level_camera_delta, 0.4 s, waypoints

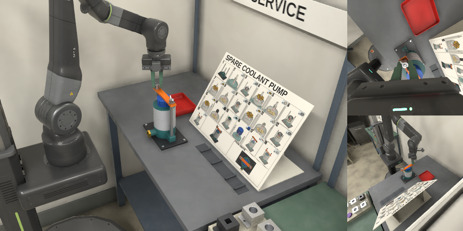R -65 664 1233, 0 100 0, 100 0 1, 17. Base. Camera 873, 0 55 83, 100 0 0

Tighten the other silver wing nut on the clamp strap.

R499499500500502500515 B500500500
